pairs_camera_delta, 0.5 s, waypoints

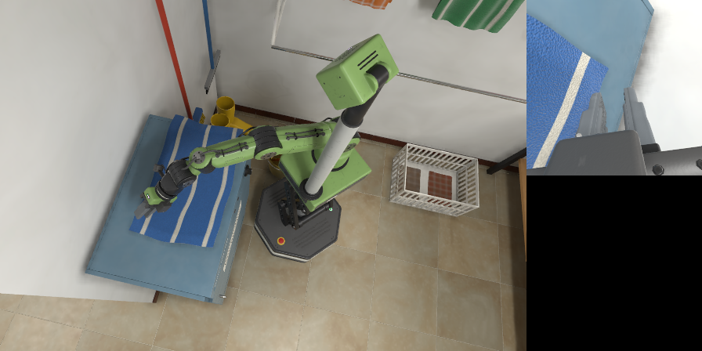R -391 122 1088, -69 57 45, -53 2 -85, 22. Camera 2282, 6 -37 -93

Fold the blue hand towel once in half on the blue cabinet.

position x=+4 y=-10 z=+2 rotation rx=-1.3 ry=+2.1 rz=+1.2
